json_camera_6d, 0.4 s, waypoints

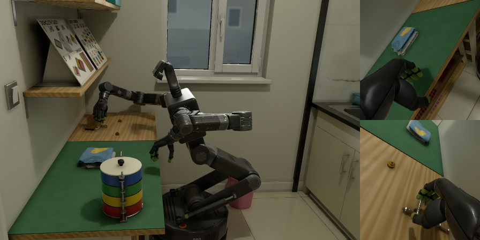R -504 -1 2029, -3 95 31, -13 30 -94, 34, tips 15 22 124, 21 71 126, 4 71 125, -12 72 121, -27 74 109. L -80 185 1475, -4 95 31, 93 15 -34, 50, tips 15 -15 125, 21 -79 126, 4 -80 125, -13 -79 122, -27 -82 109. Base. Camera 700, 3 -95 -31
{"right": {"position": [-0.504, -0.001, 2.029], "rotation": [0.991, 0.064, -0.117, -0.131, 0.302, -0.944], "gripper": 0.034, "thumb": [0.015, 0.022, 0.124], "index": [0.021, 0.071, 0.126], "middle": [0.004, 0.071, 0.125], "ring": [-0.012, 0.072, 0.121], "little": [-0.027, 0.074, 0.109]}, "left": {"position": [-0.080, 0.185, 1.475], "rotation": [0.374, -0.278, 0.885, 0.927, 0.150, -0.344], "gripper": 0.050, "thumb": [0.015, -0.015, 0.125], "index": [0.021, -0.079, 0.126], "middle": [0.004, -0.080, 0.125], "ring": [-0.013, -0.079, 0.122], "little": [-0.027, -0.082, 0.109]}, "base": [0.000, 0.000, 0.000]}

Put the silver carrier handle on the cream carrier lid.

{"right": {"position": [-0.509, -0.001, 2.031], "rotation": [0.996, 0.052, -0.073, -0.085, 0.305, -0.948], "gripper": 0.035, "thumb": [0.015, 0.022, 0.124], "index": [0.021, 0.071, 0.126], "middle": [0.004, 0.071, 0.125], "ring": [-0.012, 0.072, 0.121], "little": [-0.027, 0.074, 0.109]}, "left": {"position": [-0.080, 0.185, 1.475], "rotation": [0.374, -0.280, 0.884, 0.927, 0.150, -0.345], "gripper": 0.050, "thumb": [0.015, -0.015, 0.125], "index": [0.021, -0.079, 0.126], "middle": [0.004, -0.079, 0.125], "ring": [-0.013, -0.080, 0.122], "little": [-0.027, -0.081, 0.109]}, "base": [0.000, 0.000, 0.000]}
